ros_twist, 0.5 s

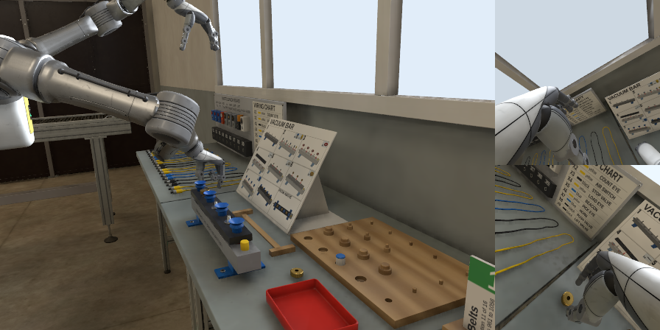R 639 -114 32, 0 0 -100, 100 6 0, 26, tips 14 21 134, 16 80 135, 7 47 80, -11 43 71. L 674 -29 506, 0 0 -100, -100 0 0, 104, tips 9 10 133, 25 -112 135, 6 -113 135, -11 -113 131. Camera 85 -1242 415, 51 82 -24, 84 -54 -5

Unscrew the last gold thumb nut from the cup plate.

right_twist: {linear: {x: 0.002, y: -0.002, z: 0.087}, angular: {x: 0.00, y: 0.00, z: -0.05}}
right_gripper: {position: 0.026}
right_thumb: {thumb_x: 0.000, thumb_y: 0.000, thumb_z: 0.000}
right_index: {index_x: 0.000, index_y: 0.000, index_z: 0.000}
right_middle: {middle_x: 0.000, middle_y: 0.000, middle_z: 0.000}
right_ring: {ring_x: 0.000, ring_y: 0.000, ring_z: 0.000}
left_twist: {linear: {x: 0.000, y: 0.000, z: 0.000}, angular: {x: 0.00, y: 0.00, z: 0.00}}
left_gripper: {position: 0.104}
left_thumb: {thumb_x: 0.000, thumb_y: 0.000, thumb_z: 0.000}
left_index: {index_x: 0.000, index_y: 0.000, index_z: 0.000}
left_middle: {middle_x: 0.000, middle_y: 0.000, middle_z: 0.000}
left_ring: {ring_x: 0.000, ring_y: 0.000, ring_z: 0.000}
